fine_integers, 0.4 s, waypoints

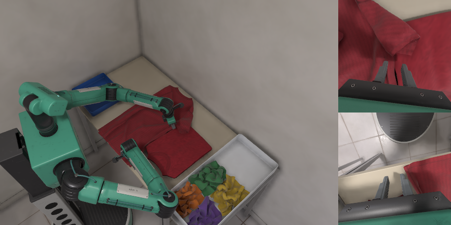R 369 -97 69, 1 -1 -100, -17 99 -1, 28. L 703 41 90, 20 -5 -98, -21 -98 1, 34. Base. Camera 203 -864 1543, 29 54 -79, 88 -47 0
36942,-9722,6908,-2682,31221,-110,2824,70263,4126,8950,30805,-3341,3127,3393,0,0,0

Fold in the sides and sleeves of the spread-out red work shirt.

36740,-5572,2905,-3366,31200,45,2824,72679,4073,6066,30884,-2976,3218,3393,-3,-2,-2
